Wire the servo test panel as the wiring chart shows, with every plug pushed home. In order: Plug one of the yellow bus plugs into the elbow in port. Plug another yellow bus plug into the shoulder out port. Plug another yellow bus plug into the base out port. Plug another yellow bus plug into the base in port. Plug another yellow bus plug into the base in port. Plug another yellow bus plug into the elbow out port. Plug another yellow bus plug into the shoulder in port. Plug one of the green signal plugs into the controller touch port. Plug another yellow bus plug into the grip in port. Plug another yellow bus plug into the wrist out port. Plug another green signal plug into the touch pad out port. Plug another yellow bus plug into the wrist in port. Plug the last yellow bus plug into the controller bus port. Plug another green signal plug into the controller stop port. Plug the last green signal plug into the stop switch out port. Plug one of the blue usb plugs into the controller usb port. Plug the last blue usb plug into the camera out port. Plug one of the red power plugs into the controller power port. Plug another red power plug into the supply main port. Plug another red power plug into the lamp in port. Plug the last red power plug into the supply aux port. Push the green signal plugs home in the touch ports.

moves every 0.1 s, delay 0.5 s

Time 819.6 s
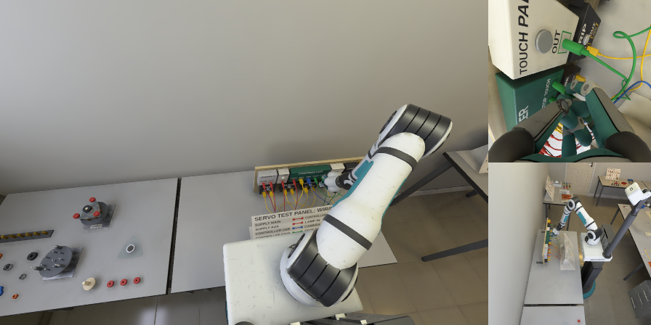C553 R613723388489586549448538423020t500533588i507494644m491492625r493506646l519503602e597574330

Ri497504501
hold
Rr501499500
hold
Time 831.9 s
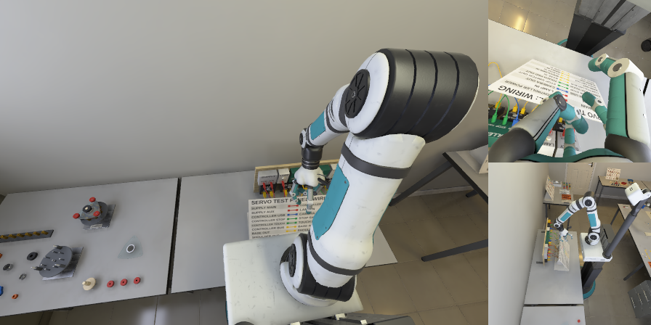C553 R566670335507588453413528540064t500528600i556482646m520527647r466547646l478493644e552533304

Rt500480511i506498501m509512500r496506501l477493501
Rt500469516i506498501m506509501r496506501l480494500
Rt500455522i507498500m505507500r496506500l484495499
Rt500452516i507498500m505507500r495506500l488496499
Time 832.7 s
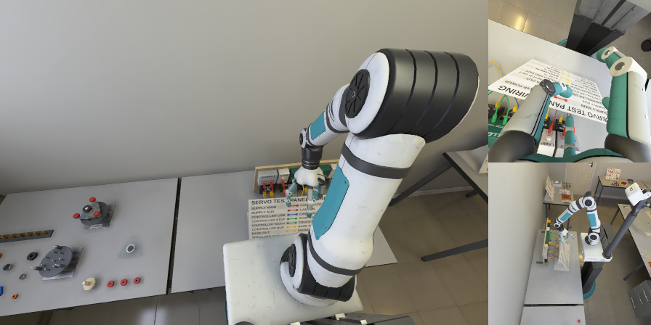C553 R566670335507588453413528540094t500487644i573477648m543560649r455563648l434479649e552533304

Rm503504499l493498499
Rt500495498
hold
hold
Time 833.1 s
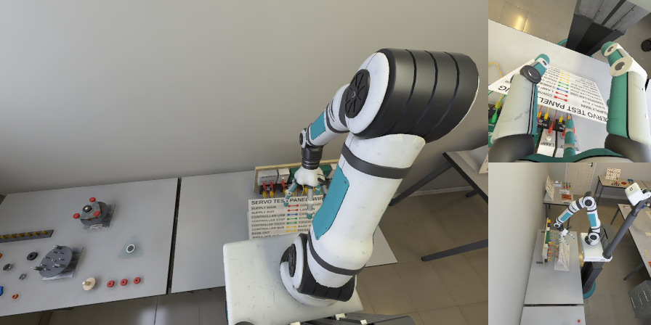C553 R566670335507588453413528540145t500430653i581473647m549568648r449570647l423475648e552533304

hold
hold
hold
hold
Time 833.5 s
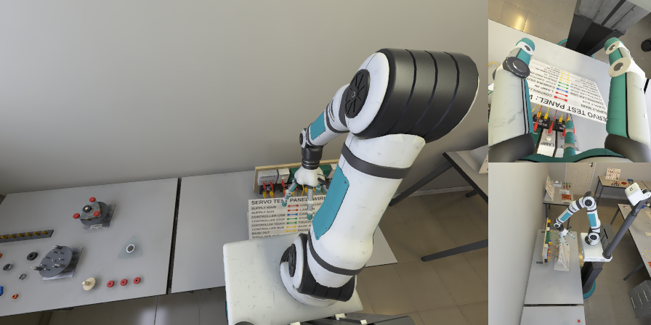C553 R566670335507588453413528540158t500410647i586472647m553573647r447573647l415472647e552533304

hold
hold
hold
hold
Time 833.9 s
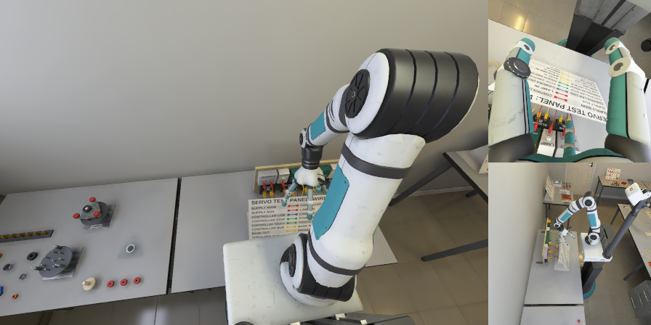C553 R566670335507588453413528540158t500410647i586472647m553573647r447573647l414472647e552533304

hold
hold
hold
hold
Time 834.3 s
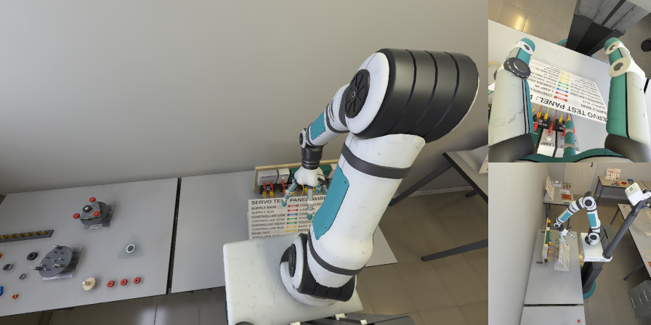C553 R566670335507588453413528540158t500410647i586472647m553573647r447573647l414472647e552533304

done
